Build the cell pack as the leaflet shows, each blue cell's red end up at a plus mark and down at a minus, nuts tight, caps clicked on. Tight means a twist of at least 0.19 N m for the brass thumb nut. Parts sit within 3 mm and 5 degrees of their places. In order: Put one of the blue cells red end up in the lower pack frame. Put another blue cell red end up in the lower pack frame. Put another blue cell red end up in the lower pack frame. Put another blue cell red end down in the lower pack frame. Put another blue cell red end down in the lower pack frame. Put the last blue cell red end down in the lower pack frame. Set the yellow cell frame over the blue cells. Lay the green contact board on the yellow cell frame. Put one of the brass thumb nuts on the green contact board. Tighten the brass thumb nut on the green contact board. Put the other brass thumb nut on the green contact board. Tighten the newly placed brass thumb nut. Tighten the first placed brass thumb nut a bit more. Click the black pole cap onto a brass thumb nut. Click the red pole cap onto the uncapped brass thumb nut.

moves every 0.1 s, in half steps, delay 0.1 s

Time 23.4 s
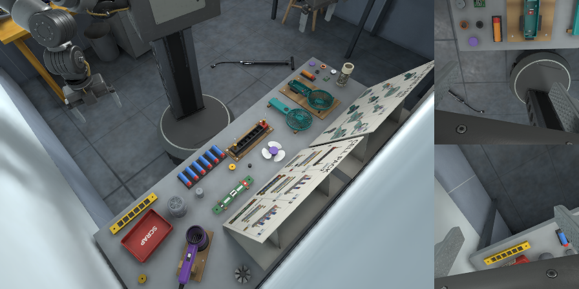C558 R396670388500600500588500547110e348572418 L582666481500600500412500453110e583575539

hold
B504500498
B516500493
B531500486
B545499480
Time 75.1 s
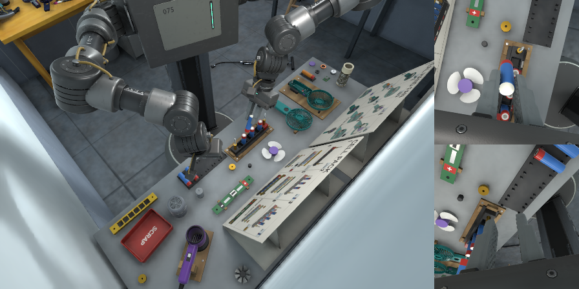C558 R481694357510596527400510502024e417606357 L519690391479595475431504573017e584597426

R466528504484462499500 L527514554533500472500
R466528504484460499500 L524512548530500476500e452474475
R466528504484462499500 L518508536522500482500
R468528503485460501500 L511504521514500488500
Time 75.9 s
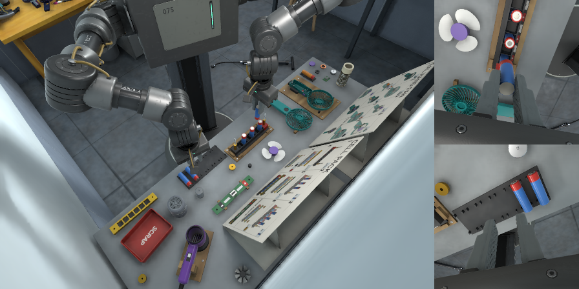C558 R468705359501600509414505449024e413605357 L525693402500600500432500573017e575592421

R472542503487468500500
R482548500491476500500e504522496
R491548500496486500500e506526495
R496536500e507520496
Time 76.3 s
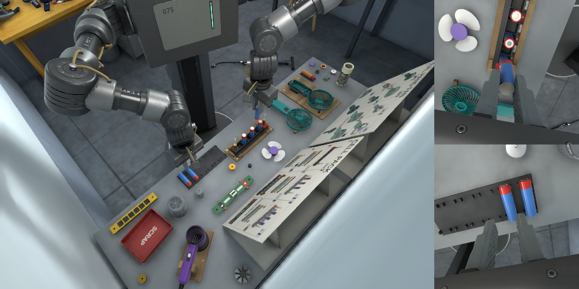C558 R463713359499600501426500433024e414609356 L525693402500600500432500573017e575592421

R498518501
hold
hold
hold
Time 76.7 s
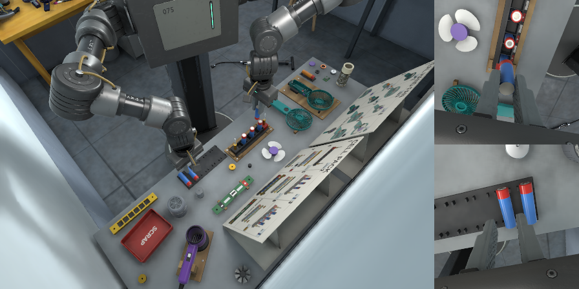C558 R463717359499600500427500432024e414611356 L525693402500600500432500573017e575592421

hold
R500508500 L500526500
R500516500 L500552500
R500526500 L501580502
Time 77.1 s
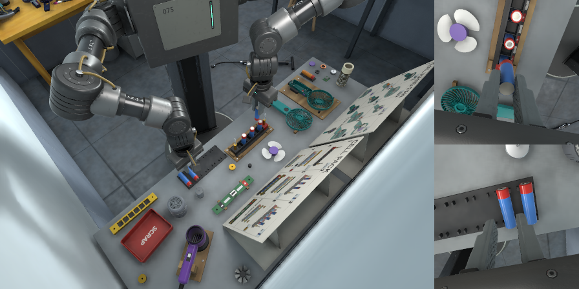C558 R463718359499600500427500432024e414612355 L525697403500600500431500573017e575596419

R502532499 L500588500500502500500
R500536500 L501580502e495562476
R500534500497500499500 L500558500
R500534500 L498542501
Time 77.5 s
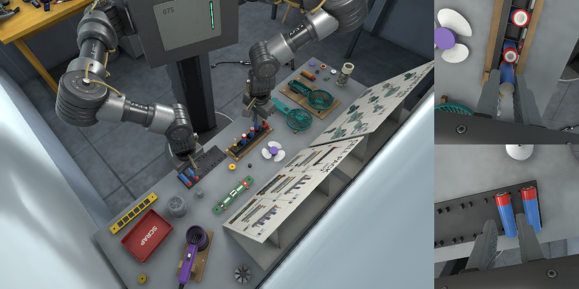C558 R463725359499600500427500432024e415617355 L525713402500600500432500574017e574608415

R499536503e503536496 L498536501
R500532500e496540496 L501530502
R500526500e494536496 L502524499
R500514500e495522498 L500514500
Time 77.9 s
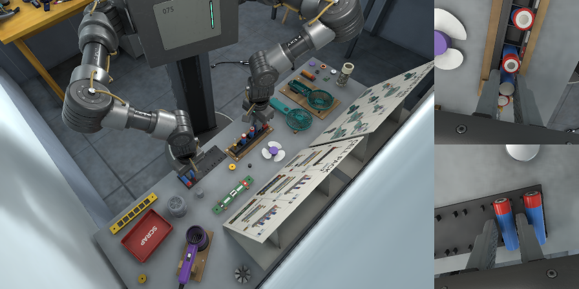C558 R463731359500600500427499432024e415624354 L525719403500600500432500573017e574614413

hold
hold
R500500500
L500502500
R500500500500500500476 L500502500500500500515
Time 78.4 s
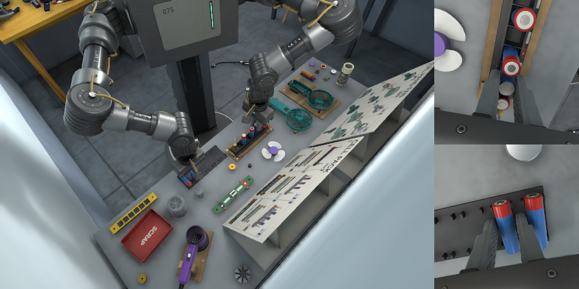C558 R463732359500600499427499432024e415625354 L525719403500600500432500573017e573614413

L500502500500500500511
hold
R500500500
hold
